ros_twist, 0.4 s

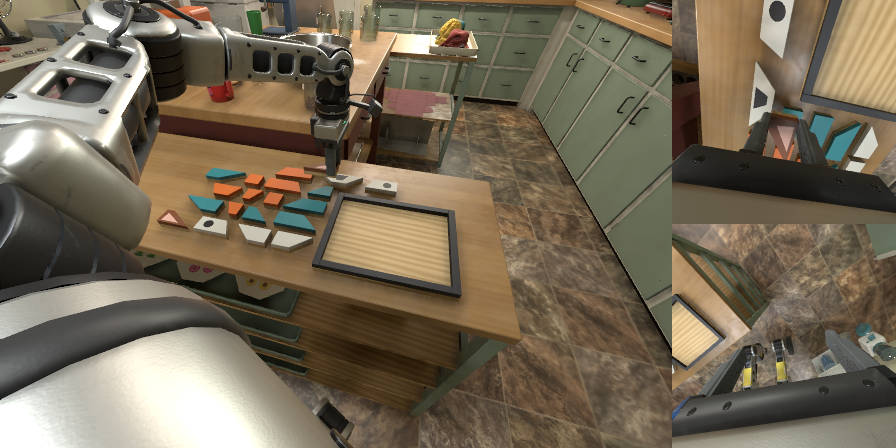R 479 -237 314, 0 0 -100, 0 -100 0, 110. L 515 390 85, 0 -1 -100, -91 -41 0, 36. Base. Head 39 46. Camera 103 51 437, 54 44 -72, 63 -78 0

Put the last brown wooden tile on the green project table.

right_twist: {linear: {x: 0.000, y: 0.000, z: 0.000}, angular: {x: 0.00, y: 0.00, z: 0.00}}
right_gripper: {position: 0.110}
left_twist: {linear: {x: -0.052, y: 0.232, z: -0.017}, angular: {x: 0.00, y: 0.00, z: 0.00}}
left_gripper: {position: 0.027}
cmd_vel: {linear: {x: 0.000, y: 0.000}, angular: {z: 0.000}}
head: {pan: 0.00, tilt: 0.00}
